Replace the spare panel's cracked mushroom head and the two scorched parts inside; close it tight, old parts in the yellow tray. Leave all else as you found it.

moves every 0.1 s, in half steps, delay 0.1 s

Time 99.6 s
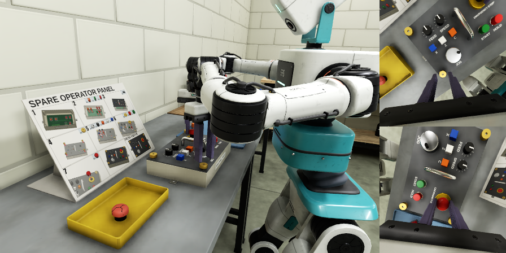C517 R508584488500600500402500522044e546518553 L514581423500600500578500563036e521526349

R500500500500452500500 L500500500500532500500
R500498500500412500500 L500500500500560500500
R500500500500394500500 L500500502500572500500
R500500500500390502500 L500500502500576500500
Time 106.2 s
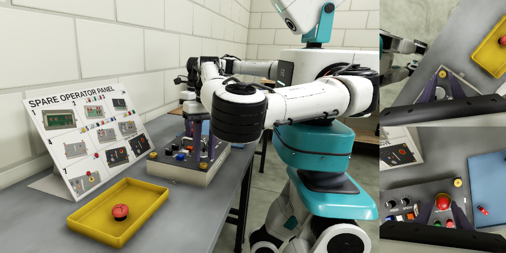C517 R508584488500600500558500582054e545520553 L514581423500600500407500463036e521527349

R500500500500390500500
R500500500500390500500e502494502
R500500500500398500460
R500500500500436502460
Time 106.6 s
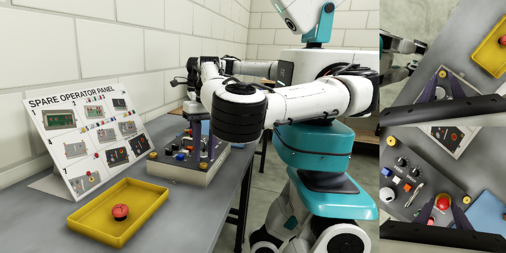C517 R508584488500600500478501597054e545520553 L514581423500600500407500463036e521527349

R500502500500478500460
hold
R500500500500508500460
R500500498500546500490
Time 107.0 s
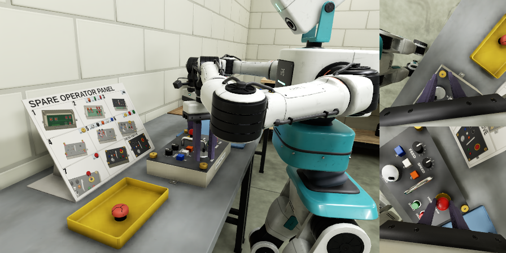C517 R508584488500600500451501587039e546520553 L514581423500600500407500463036e521526349

R500500498500588500490
R500500498500608500490
R500500498500612500500
R500500498500610500500
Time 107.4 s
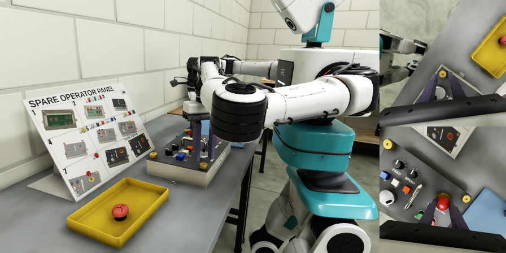C517 R508584488500600500504500600038e546521553 L514581423500600500407500463036e521526349

R500500498500610500500e500492498
R500500498500610500500
R500500498500610500500
R500500498500612500500
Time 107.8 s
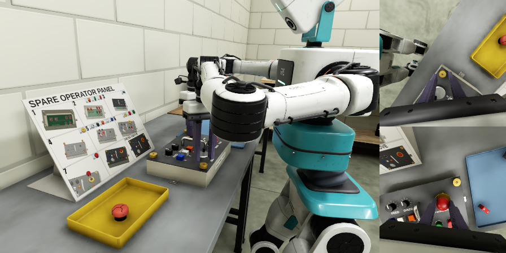C517 R508584488500600500577500564038e546520553 L514581423500600500407500463036e521526349

R500498498500612500500
R500498498500610500500
R500498498498610500500e502496502
R500498498498610500500
